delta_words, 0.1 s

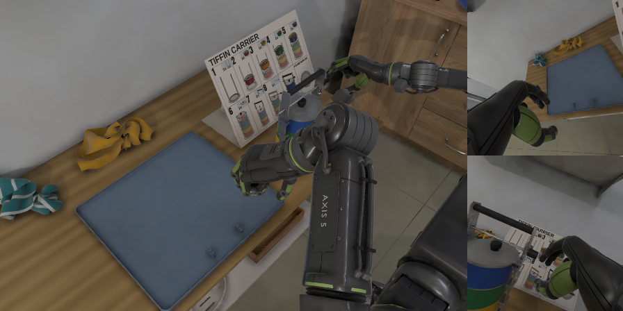R 279 669 863, -62 77 14, -58 -58 58, 32, tips 15 23 125, 24 70 125, 7 71 126, -10 41 67, -21 39 60. L 49 540 402, 1 100 0, 92 -1 -40, 42, tips 15 -18 124, 24 -75 125, 6 -75 125, -10 -40 66, -22 -39 59. Base. Camera 900, -1 75 67, 100 1 0

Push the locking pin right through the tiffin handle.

R right 24 up 5 away 14 tipaway 0 close 1t500500500m500500500r500500500l500500500 L right 0t500500500m500500500r500500500l501500500 B500500500
